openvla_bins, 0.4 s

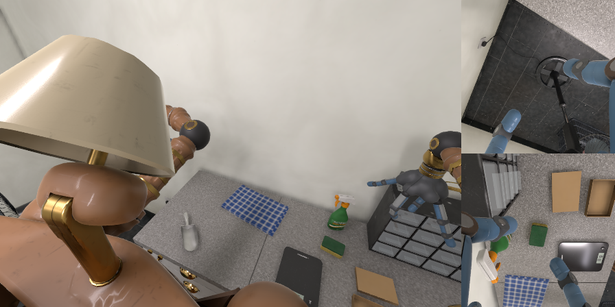R 623 211 748, -1 83 56, -94 18 -28, 67, tips 0 -50 179, 142 0 161, 0 37 179, -142 0 161. L -440 -3 1108, -1 83 56, 76 37 -54, 87, tips 0 57 178, 145 0 159, 0 -49 178, -145 0 159. Camera 1837, 1 -83 -55

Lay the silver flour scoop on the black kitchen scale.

128 128 128 128 128 128 50 128 141 128 128 128 128 128 123 128 128 128 128 127 128 127 128 128 128 117 128 127 127 128 128 128 128 128 128 128 128 128
